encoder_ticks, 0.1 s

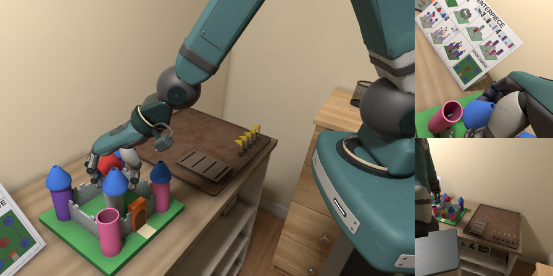R joints 0 25 126 -9 3, 557 15 178, 2 3 -100, 100 -4 2, 47, tips 16 15 124, 22 77 126, 4 76 125. Torso joints 741. Base. Camera 402 454 557, -4 -86 -51, -100 -1 9
2051,2330,3487,1942,2079,47,16,15,124,22,77,126,4,76,125,741,0,0,2048

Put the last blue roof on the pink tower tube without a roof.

2014,2388,3459,1906,2082,32,15,21,124,21,74,125,4,75,125,741,0,0,2048
